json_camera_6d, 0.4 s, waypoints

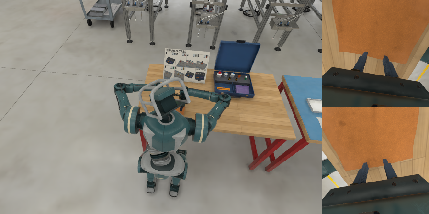R 178 6 1560, 0 62 79, 20 -77 61, 43. L -10 -25 1584, 0 62 78, -20 77 -61, 45. Base. Camera 1272, 0 -62 -79
{"right": {"position": [0.178, 0.006, 1.560], "rotation": [-0.980, -0.156, 0.121, 0.198, -0.770, 0.607], "gripper": 0.043}, "left": {"position": [-0.010, -0.025, 1.584], "rotation": [0.981, 0.151, -0.124, -0.195, 0.770, -0.607], "gripper": 0.045}, "base": [0.000, 0.000, 0.000]}

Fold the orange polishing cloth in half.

{"right": {"position": [0.178, 0.024, 1.584], "rotation": [-0.980, -0.157, 0.120, 0.197, -0.771, 0.606], "gripper": 0.043}, "left": {"position": [-0.010, -0.007, 1.607], "rotation": [0.981, 0.151, -0.125, -0.196, 0.771, -0.606], "gripper": 0.045}, "base": [0.000, 0.000, 0.000]}
